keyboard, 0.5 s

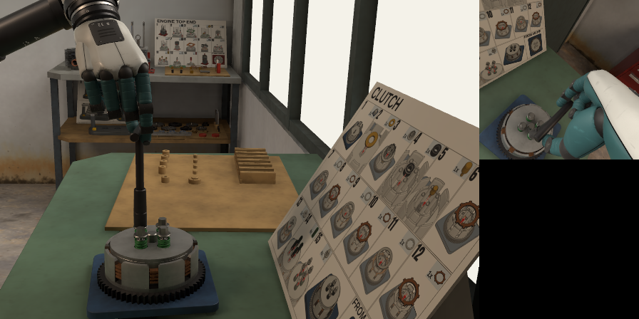R -121 161 686, 16 98 8, 41 0 -91, 28, tips 15 17 124, 15 77 125, 7 44 74, -10 41 66, -21 40 59. Base. Camera 1175, 1 28 96, 100 -4 0

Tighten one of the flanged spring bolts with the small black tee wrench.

> r8 q2 x1 thumb 0 1 1
